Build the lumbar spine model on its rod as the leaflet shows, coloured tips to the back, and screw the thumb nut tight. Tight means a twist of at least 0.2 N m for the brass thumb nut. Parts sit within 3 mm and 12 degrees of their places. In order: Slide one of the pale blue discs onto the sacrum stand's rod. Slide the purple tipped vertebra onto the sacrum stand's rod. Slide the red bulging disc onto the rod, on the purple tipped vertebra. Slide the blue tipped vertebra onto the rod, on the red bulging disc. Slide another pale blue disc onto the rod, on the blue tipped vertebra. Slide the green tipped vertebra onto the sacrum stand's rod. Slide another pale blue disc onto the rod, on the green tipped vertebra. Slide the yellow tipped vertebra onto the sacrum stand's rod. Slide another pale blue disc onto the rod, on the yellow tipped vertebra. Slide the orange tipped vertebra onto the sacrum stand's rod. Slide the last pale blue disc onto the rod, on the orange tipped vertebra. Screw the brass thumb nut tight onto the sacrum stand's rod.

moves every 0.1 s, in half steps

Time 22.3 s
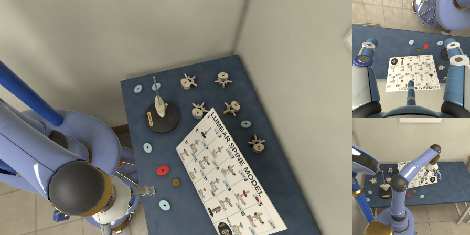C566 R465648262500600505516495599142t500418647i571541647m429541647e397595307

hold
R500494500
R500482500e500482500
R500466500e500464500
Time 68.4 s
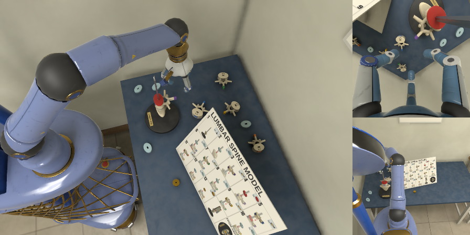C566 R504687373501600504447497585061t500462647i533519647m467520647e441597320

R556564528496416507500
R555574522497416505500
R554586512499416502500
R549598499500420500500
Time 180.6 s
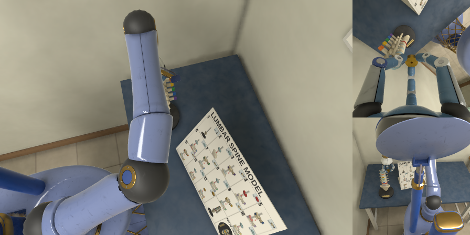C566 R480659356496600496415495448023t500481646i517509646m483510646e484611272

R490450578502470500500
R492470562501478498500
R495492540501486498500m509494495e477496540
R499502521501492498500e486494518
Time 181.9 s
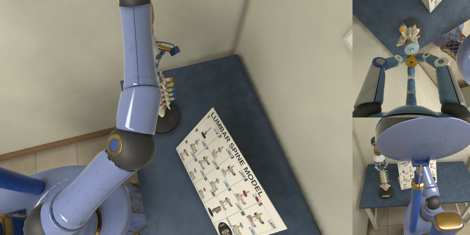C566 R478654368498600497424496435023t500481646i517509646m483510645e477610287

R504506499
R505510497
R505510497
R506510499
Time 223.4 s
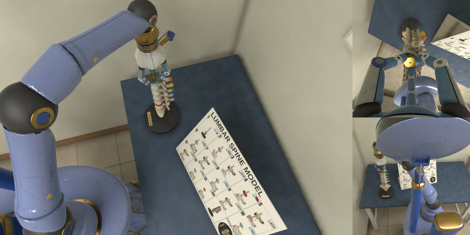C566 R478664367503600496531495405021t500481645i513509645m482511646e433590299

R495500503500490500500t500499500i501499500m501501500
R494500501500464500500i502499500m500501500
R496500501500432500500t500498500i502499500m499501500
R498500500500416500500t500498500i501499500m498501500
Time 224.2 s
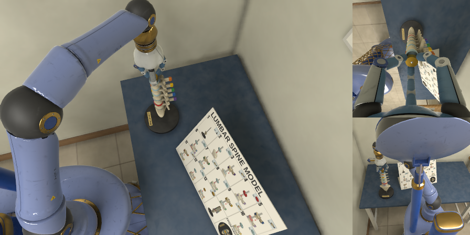C566 R477664366504600500596496474025t500482647i519511647m481510647e436589297

R502500500500478500500t500507495i484491492m515493492
R502500500t500514491i477487486m523489486
Rt500513493i481489489m520492489
Rt500508496i486493493m515495493
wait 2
Rm515496493
hold
R502496500
hold
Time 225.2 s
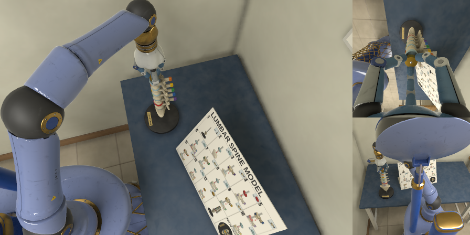C566 R477664366505600500597495478022t500481645i517509646m482508646e437589297

Rt500510495i485493492m516495492
Rt500511495i483491491m518494491
Rt500513494i481490489m520493489
R502496500500506500500t500514493i480489488m521492488
R500496500500524500500i480490488
R500496500500540500500
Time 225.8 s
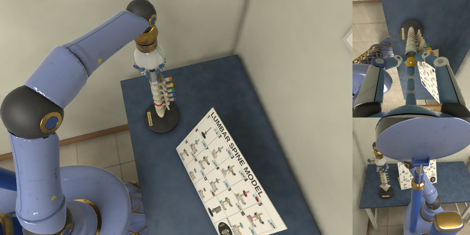C566 R477664366505600499594495466022t500481645i517507645m483509645e437590297

R500496502500546500500
R500496502500546500500
R500496500500546500500t500512494i481494490m517489490
R500496500502548500500t500513494i479495489m518485489
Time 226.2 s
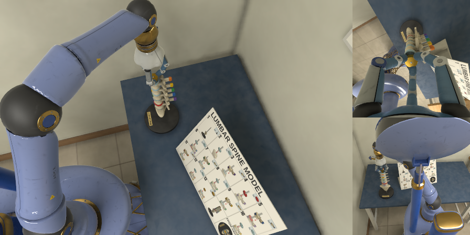C566 R477664366504600498577496436021t500482644i517504645m485514645e435590298

R500496500502546500500t500511494i479497490m515484489
R500496500500546500500i479498490m515482489
R500498500498546500500t500513494i478499489m515479488
R500498500500542500500i477500489m514478487
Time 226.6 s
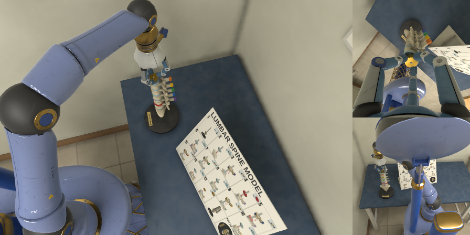C566 R478664367503600496551496414021t500482644i517504645m486514645e434590298

R500498500500530500500m514477487
R498498500500520500500
R498498500500516500500i477501490m513477488
R498498500500516500500
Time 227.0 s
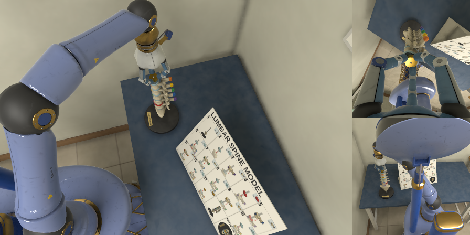C566 R478664367502600496537496407021t500482645i516505645m485513646e434590299

R498498500500516500500i477501490m513476487
R498498500500512500500
R498498500500508500500
R496498501
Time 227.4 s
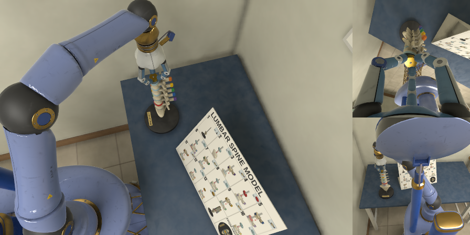C566 R478664367502600496530496405021t500482645i515508645m483512646e433590299

Ri480499490m514476486
R496498501500500500500
R500500500
hold
Ri480500491m515475486
hold
R500500500500500500500
hold
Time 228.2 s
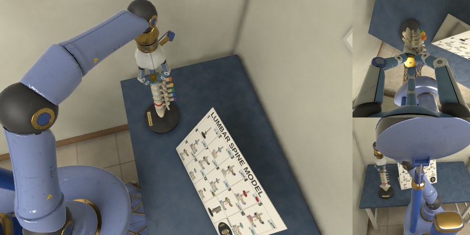C566 R478664367502600496530496405021t500481645i514508645m482511646e433590299

hold
hold
Ri480497490m522489487
Rt500512495i479490488m517506497
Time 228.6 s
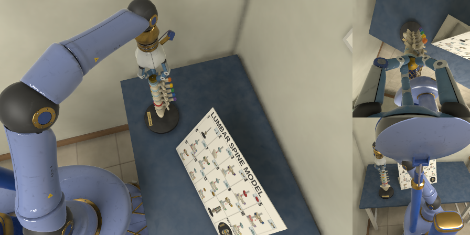C566 R479664368502600496530496405014t500487643i510513644m489488637e433590299

Rt500510495i482488489m515510498
Rt500510495
R497502495498498500500t500506497i488492494m508502498
R495500497498492500500t500501500i498498499m501500500
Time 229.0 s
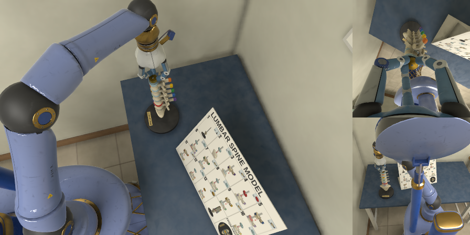C566 R478664368502600496531496405014t500488643i510513645m489489638e433590299

R495500497500478500500t500499500i500500499m499500500
R497500495500446500500t500499500i501501500m498501500
R496500493500422500500t500499499i501501499m498502500
R497500495500414500500t500500499i500501499m498502500
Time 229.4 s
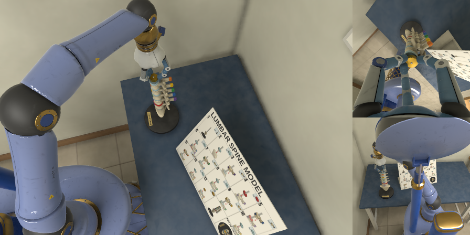C566 R477664367504600498568496427021t500482645i513515645m487489637e435590298

R499500496500410500500t500497502i504496501m501519509
R501500498500412500500t500496502i505496501m501518509
R503500497500426498500i504496501
R507504496500460498500t500505498i494494497m502514504
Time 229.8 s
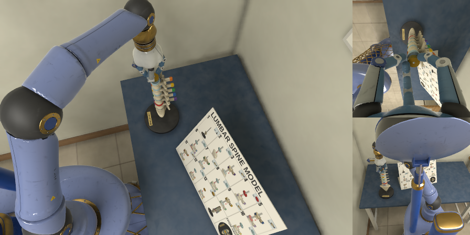C566 R476663366505600501597495476022t500479647i520512647m491493640e437589296

R507504496t500513494i483489491m508509499
R505504497498498500500t500519491i475485485m515504494
Rt500515492i475485484m515504493
Rt500514493i475486485m517504494
hold
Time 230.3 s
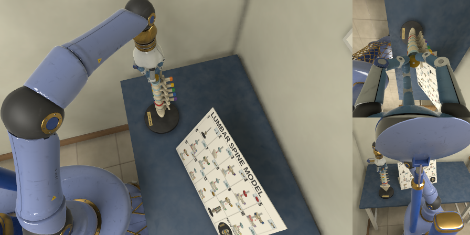C566 R476664366504600500598496478014t500487643i518508646m491492639e437589296

R508502498500508500500
R508502498500526500500m517504493
R505504497500540498500i475489486
R505504497500546498500i475492486
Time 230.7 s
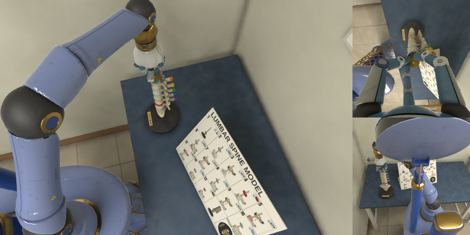C566 R476664366504600500593496463013t500488644i517505645m490492640e437590297

R505504497500548500500i475494487m518503492
R507504496500548500500t500511494i477496488m517504493
R507504496500548500500t500510495i480498491m517504494
R505504497498546500500m517503494
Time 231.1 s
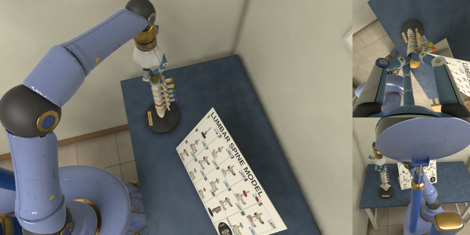C566 R477663367504600499574496433009t500489643i514501644m490493640e435590297

R505504497498546499500i479499490
R505504495498548499500t500510494i482496490m517501493
R501504494500548500500t500512493i484495490m518499492
R501504496500546500500m519499491
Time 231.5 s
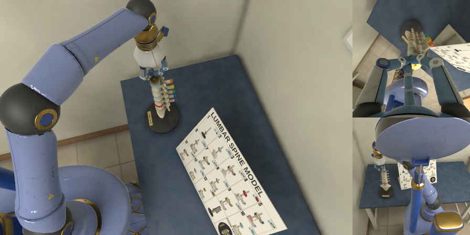C566 R478663368503600497547496412002t500490643i507499641m492495640e434590298

R500500500500482500500t500513493
R500500500
Rm518498491
hold
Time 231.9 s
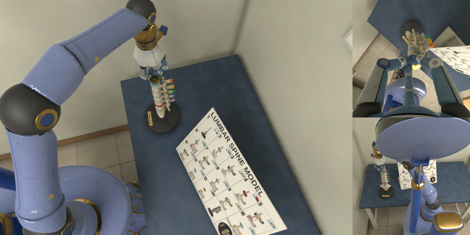C566 R477663368503600498554496416000t500490644i506500641m493496640e435590298

Ri486495491
R501494496t500511494i488497494m515499493
R501484496t500496502i505507505m498510505
R501472496498500500500t500502499i498503501m505505501
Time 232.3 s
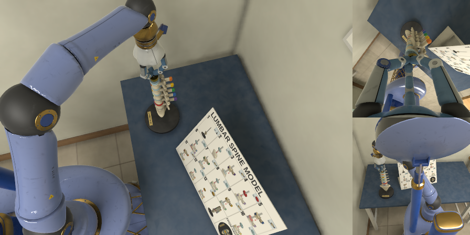C566 R477661368503600497554496416002t500489645i507503643m492500643e435590298

R501466498t500497502i506506504m494507505
R500468500m495505503
R498472500498500500500t500497502
R500482500
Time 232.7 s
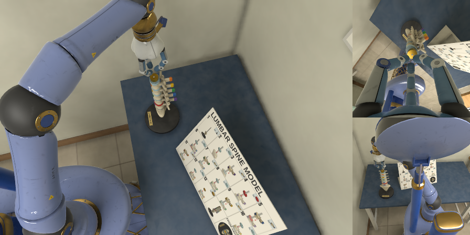C566 R477654367503600496554495416011t500487646i512506646m488506646e435590298

R500494500
hold
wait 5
R500500502t500494500i505503500m495503500
R500500502500502498500t500488500i510506500m490506500
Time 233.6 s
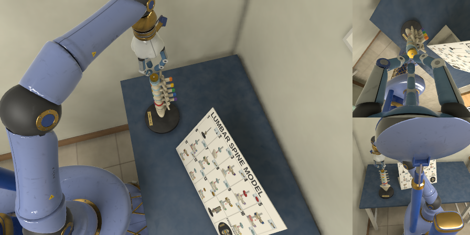C566 R477654368503600496554495416014t500485647i513507646m487507646e435590298

Rt500485500i513508500m487508500
R500498500
hold
hold
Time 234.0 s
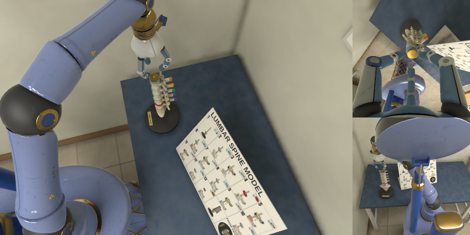C566 R478654368504600496553495415042t500470647i525515646m475514646e435590298

hold
hold
R501516496
R503532493
R503536493
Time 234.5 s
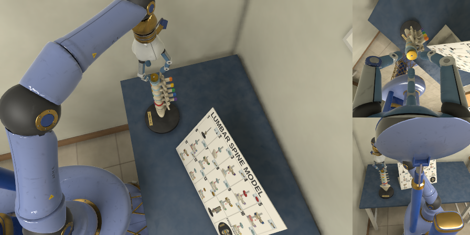C566 R478657367504600496553494415044t500470647i526515646m474515646e435590298

R501532496502498500500
R500528498
R500524500
R500514500
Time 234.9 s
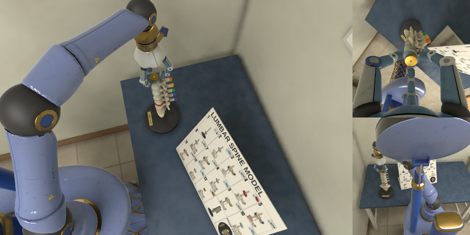C566 R478664367504600497554495416044t500470647i526515646m474515646e435590298

R500504500
hold
hold
R500500500500494500500t500501500
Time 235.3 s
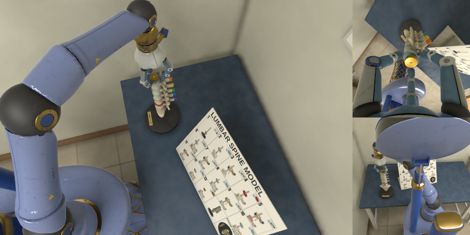C566 R478665367504600497554495416044t500470647i526515646m474515646e435590298

R500498500500484500500t500506498i494496498m507496498
R500498500500452502500t500502500i499499500m502499500
R500500500500420502500t500503499i497498499m504498499
R500500500500406500500t500510497i488493496m511493495
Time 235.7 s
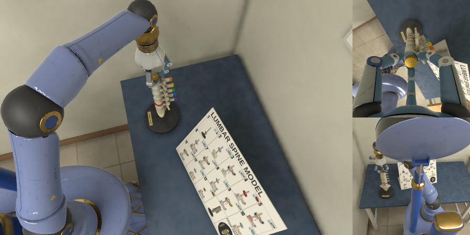C566 R478665366504600498585496447036t500474646i522513645m478513646e436590297

R500498498500412500500t500503501i498499501m502499501
R500498500500446500500t500506502i496498502m497502502
R502500500500482500500t500498501i501501501m499501501
R500500500t500508496i489493495m512493495
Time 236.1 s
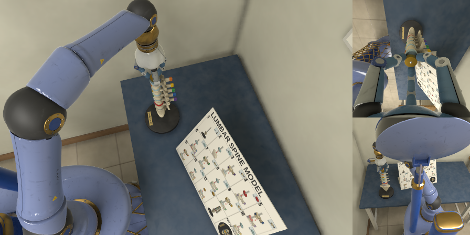C566 R477664366505600500597495478028t500478646i518510646m480512646e438590296

Rt500515491i481489488m522487488
Rt500515493m519489490
Ri484491491m516491491
Ri484490491m516491491
Rm517490490
Ri483489490
hold
Rt500515492i482489489m518490489
Rm519489489
Ri482488489
Rt500516492i482488488
hold
R500496500
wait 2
R498496500500516500500
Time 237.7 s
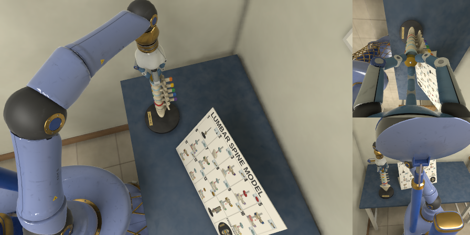C566 R477665365505600500597495478021t500480645i515509644m484509645e438590296

R498498500500534500500
R498498500500540500500
R498498500500540500500m518486488
R500498500500538500500
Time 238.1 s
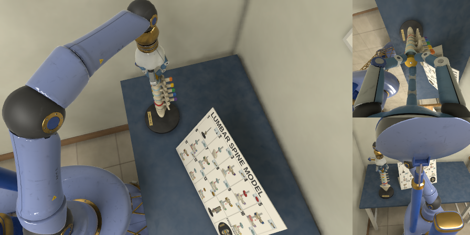C566 R477665366504600498588495452021t500481645i517506644m486513644e437590297

R498498500500538500500t500514493i480492488m516483488
R498498500500540500500i479494489m515482488
R500498500500540500500i478495489m514480488
R498498500500540500500
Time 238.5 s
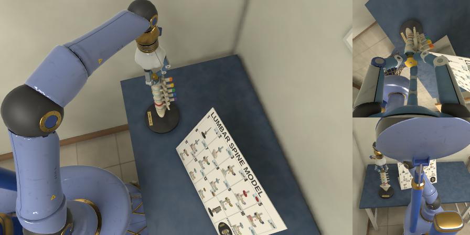C566 R478665366504600497570496429021t500482644i517503644m488515644e436590298

R498496500500538498500i478499489m512476488
R498498500500528498500
R498498499500520500500t501514493i479503491m511473487
R498498499500516500500t501514493i480504492m511471487
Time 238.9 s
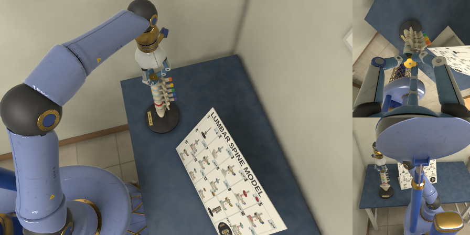C566 R478665367503600496553495415019t500482644i514501643m488516644e435590298

R496498501500514500500t501515493i480505492m510470486
R496498499500512500500t501515493i481507492
R496498499500512500500
R496498501500514500500t501514493i482507493
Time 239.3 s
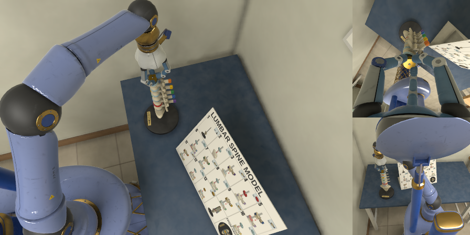C566 R478664366503600496545495411018t500482645i511505642m485515645e435590298

R497500503500514500500
R497500503500514500500t501517491i492497496
R497500503500514500500t501517491i494495497
R497500503500514500500i498493498
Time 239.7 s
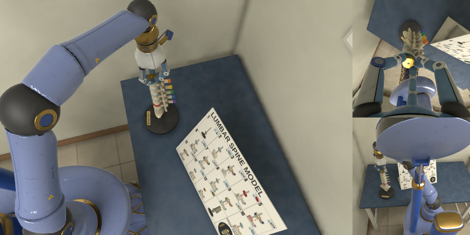C566 R478664367503600496536495407019t500479645i503512641m486513645e434590298

R499500502500514500500i499492498
hold
Rt500518491i499493499
R499502502
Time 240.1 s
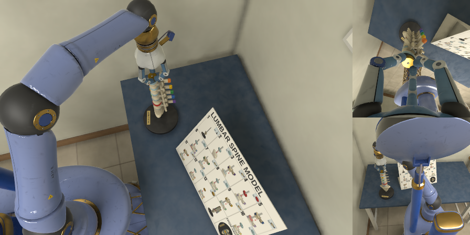C566 R478664367503600496530495405018t500478646i505511641m487513644e434590299

Ri501493499m510473486
hold
Ri501492500m510474487
Ri502492500
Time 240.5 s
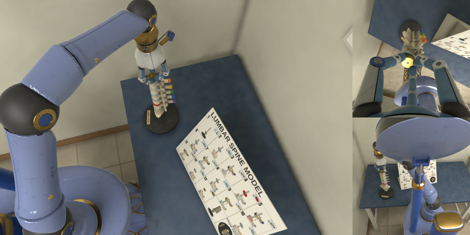C566 R478664367503600496530495405018t500478646i506510641m487512644e434590299

R499500502
R499492502t500520490i503491499m510475487
R499482502
R499468502
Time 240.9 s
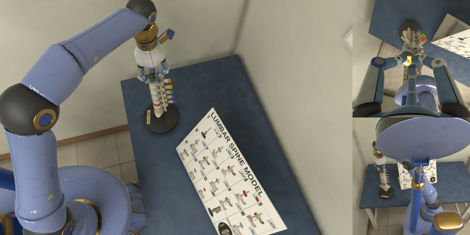C566 R478662367503600496530495405009t500487642i509502641m486503643e434590298

R500464502t500516493i486494492m519487488
R502470501i485495492m515501495
R500474500t500506498m515501495
R500510498t500507498i488494493m515498494
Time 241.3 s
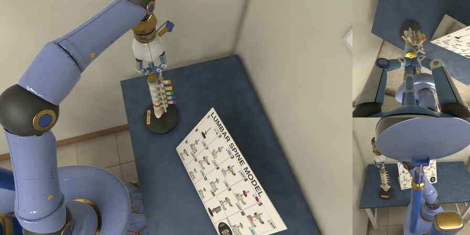C566 R478656367503600496530495405000t500492640i505503641m491499640e434590298

Rt500508497i488493492m516497492
Rt500509496i487492491m516496491
Rt500509496i486492491m517495491
hold
R500496500t500493504i506503504m497507504
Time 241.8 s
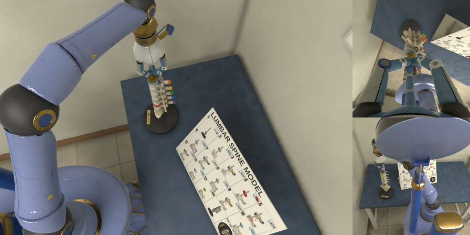C566 R478658367503600496530495405000t500493642i504504642m492500642e434590298

R500488500t500500501i497497499m506502499
R500484500t500494504i507503504m497507504
R502486500
R502490500t500496502
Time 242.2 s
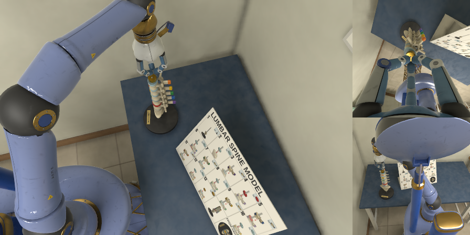C566 R478656367503600496530495405007t500488646i510505646m490506646e434590298

R500494500
hold
hold
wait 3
R500502500502500500500
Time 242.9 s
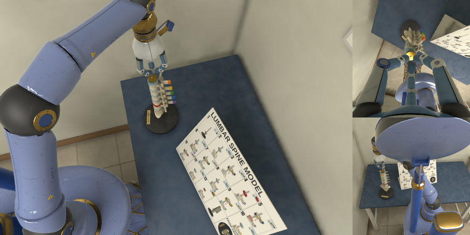C566 R478655367503600496530495405011t500486646i512507647m488507647e434590298

hold
hold
hold
R500498498t500494500i505503500m495503500
Rt500489500i510506500m490506500
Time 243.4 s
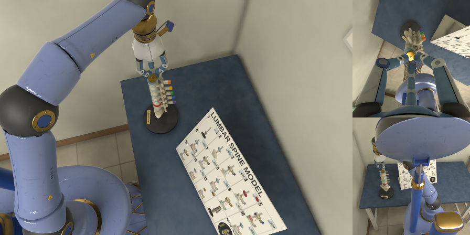C566 R478655367503600496530496405017t500483646i514508647m486508646e434589298

Rt500485500i513508500m486508500
hold
hold
Rm498501500
